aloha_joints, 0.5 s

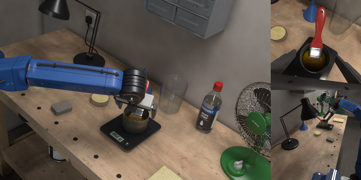R joints 51 9 79 33 83 -78, 803 -491 106, 51 24 -83, 42 -91 0, 128. Camera -15 -1061 932, 65 48 -59, 66 -74 14
[0.890, 0.160, 1.386, 0.582, 1.450, -1.356, 1.00]

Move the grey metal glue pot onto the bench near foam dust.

[0.867, 0.160, 1.481, 0.589, 1.360, -1.389, 1.00]
